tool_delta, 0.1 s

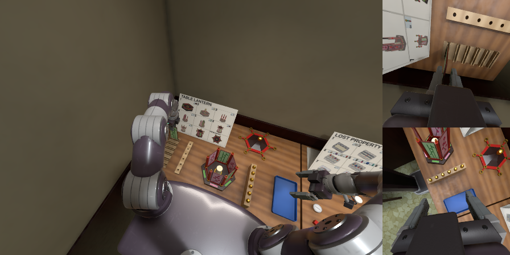R 458 681 183, -33 91 24, 57 0 82, 92. L -127 846 606, -8 100 3, -38 0 -92, 22. Base. Camera 1813, 0 81 58, 100 0 0

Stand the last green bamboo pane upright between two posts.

R500500500 L500500500500500500479 B500500500
